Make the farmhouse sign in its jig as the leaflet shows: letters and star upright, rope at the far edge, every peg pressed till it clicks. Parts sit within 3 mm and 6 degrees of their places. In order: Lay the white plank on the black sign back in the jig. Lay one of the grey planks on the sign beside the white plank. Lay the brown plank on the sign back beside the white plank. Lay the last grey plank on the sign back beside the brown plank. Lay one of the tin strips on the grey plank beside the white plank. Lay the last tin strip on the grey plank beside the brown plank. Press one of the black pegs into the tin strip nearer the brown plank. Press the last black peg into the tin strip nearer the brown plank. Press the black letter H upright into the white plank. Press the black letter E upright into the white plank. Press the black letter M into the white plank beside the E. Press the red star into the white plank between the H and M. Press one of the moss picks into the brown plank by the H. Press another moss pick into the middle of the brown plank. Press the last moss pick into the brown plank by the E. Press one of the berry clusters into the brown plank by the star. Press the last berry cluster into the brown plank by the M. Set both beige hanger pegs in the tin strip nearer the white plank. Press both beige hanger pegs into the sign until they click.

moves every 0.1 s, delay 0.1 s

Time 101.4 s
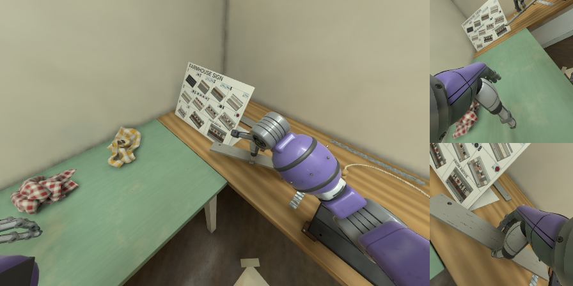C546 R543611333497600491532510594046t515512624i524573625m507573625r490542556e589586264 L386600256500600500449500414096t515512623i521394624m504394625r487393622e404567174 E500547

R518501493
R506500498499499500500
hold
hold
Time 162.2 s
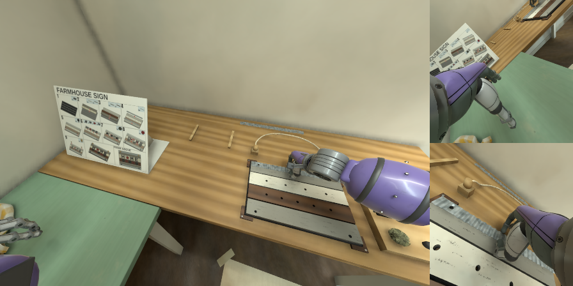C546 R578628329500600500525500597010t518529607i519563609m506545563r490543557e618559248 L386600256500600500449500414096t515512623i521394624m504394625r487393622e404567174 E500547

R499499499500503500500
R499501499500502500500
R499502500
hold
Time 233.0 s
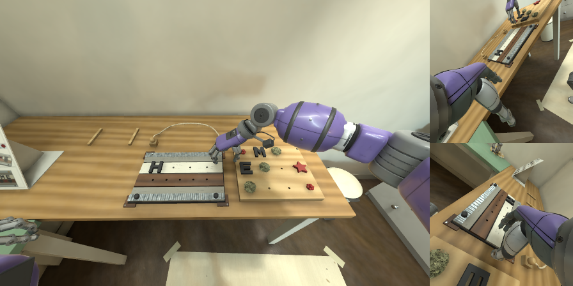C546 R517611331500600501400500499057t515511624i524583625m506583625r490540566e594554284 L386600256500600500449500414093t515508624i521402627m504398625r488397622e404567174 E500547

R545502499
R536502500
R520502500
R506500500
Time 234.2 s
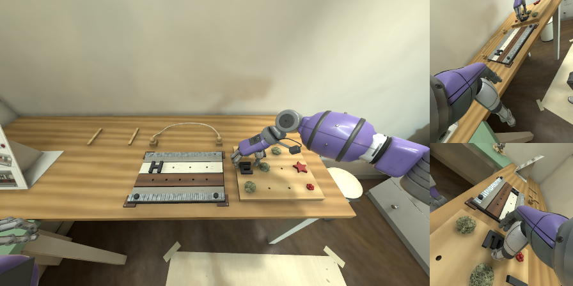C546 R532620330500600500400500500057t515511624i524583625m506583625r490540566e600556278 L386600256500600500449500414093t515508624i521402627m504398625r488397622e404567174 E500547

R500511500
hold
R500502500
hold
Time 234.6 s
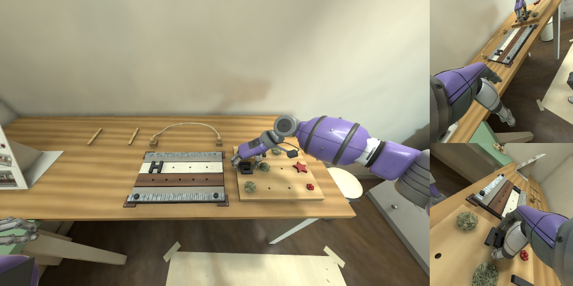C546 R532623330500600500400500500057t515511624i524583625m506583625r490540566e599557278 L386600256500600500449500414093t515508624i521402627m504398625r488397622e404567174 E500547

Rt500506500i500495500m500495500
hold
Ri500495500m500495500
Rt500504500i500495500m500495500
Rt500504500i500495500m500495500
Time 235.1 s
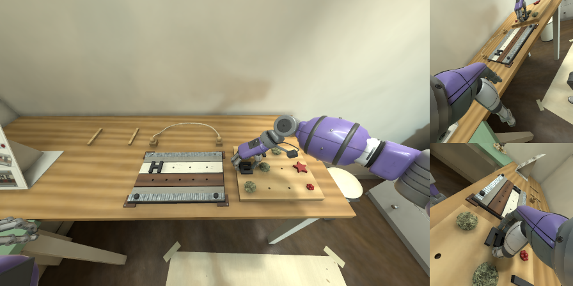C546 R532623330500600500400500500045t515517624i524577625m506577625r490540566e599557278 L386600256500600500449500414093t515508624i521402627m504398625r488397622e404567174 E500547

Ri500495500m500495500
Rt500504500i500495500m500495500
Rt500504500i500495500m500495500
Rt500501500i500499500m500499500
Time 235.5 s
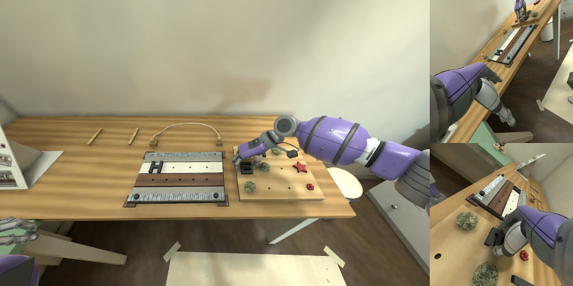C546 R532623330500600500400500500037t515519625i524571626m506571626r490540566e599557278 L386600256500600500449500414093t515508624i521402627m504398625r488397622e404567174 E500547

Rt501511498i499496499m500496498r500500499
Rt501522495i499491498m500491497r500500497
Rt502529491i499487496m500487495
Rr500500497
Rt502528491i498485496m499485495r500500497
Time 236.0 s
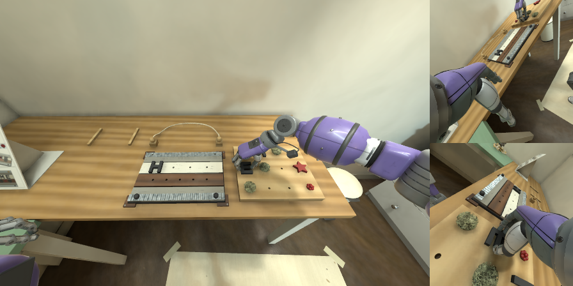C546 R532623330500600500400500500035t515522624i524571625m507571625r490540563e599557278 L386600256500600500449500414093t515508624i521402627m504398625r488397622e404567174 E500547

Rt502528492
R500497500r500500497
R500491500
R500486500t503528491r500501497e503490501
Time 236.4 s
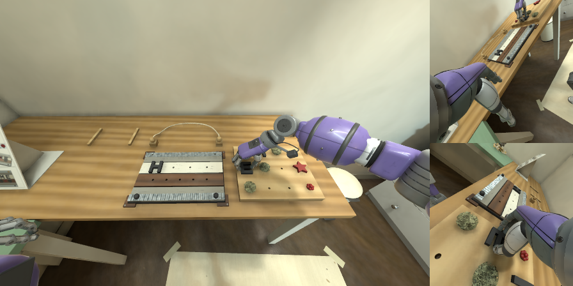C546 R532622330500600500400500500034t515522624i523571625m506571625r490540559e600557277 L386600256500600500449500414093t515508624i521402627m504398625r488397622e404567174 E500547

R500485500
R496483501
R489481501r500501499
R478482502
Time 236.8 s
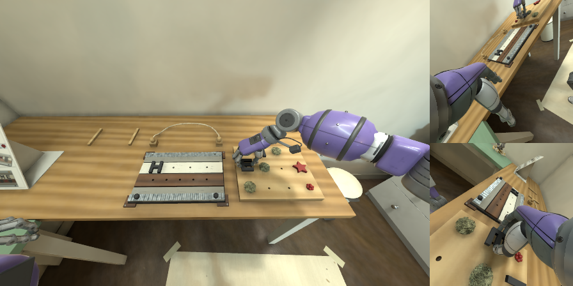C546 R531615331500600500400500500034t515522624i523571625m506571625r490541557e600553279 L386600256500600500449500414093t515508624i521402627m504398625r488397622e404567174 E500547

R466490502
R456495503r500502499
R451499504e470501522
R451500503e468500521
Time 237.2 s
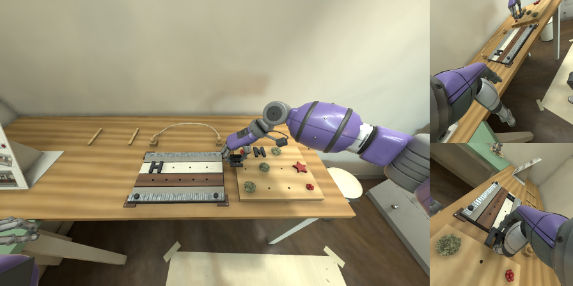C546 R516611332500600500400500500034t515522624i523571625m506571625r490543556e591553286 L386600256500600500449500414093t515508624i521402627m504398625r488397622e404567174 E500547

R454500503501499500500e468501518
R461501503e472502514
R469505502
R478507501
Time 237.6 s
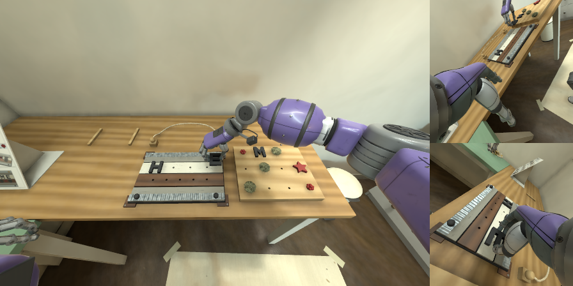C546 R497611333500600500400500499034t515522624i523571625m506571625r490544556e578554293 L386600256500600500449500414093t515508624i521402627m504398625r488397622e404567174 E500547

R487509501
R495509501
R498506500
R500504500
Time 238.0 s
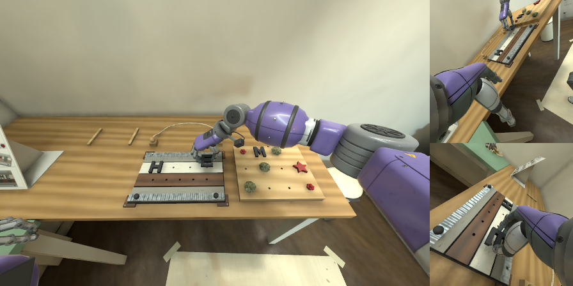C546 R492615333500600500400500499034t515522624i523571625m506571625r490544556e575556293 L386599256500600500449500414093t515508624i521402627m504398625r488397622e404567174 E500547

R501503500
R501503500
R500502500
R500502500
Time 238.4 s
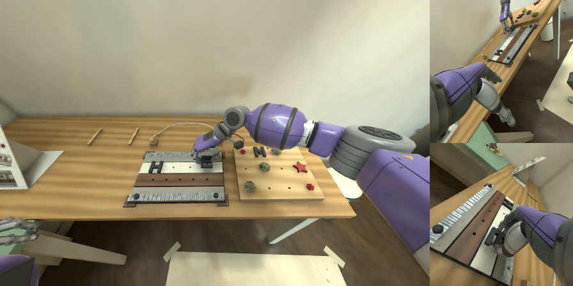C546 R492616333500600500400500499034t515522624i523571625m506571625r490544556e575557293 L386599256500600500449500414093t515508624i521402627m504398625r488397622e404567174 E500547

hold
hold
hold
R500504500499500500500
R500509500
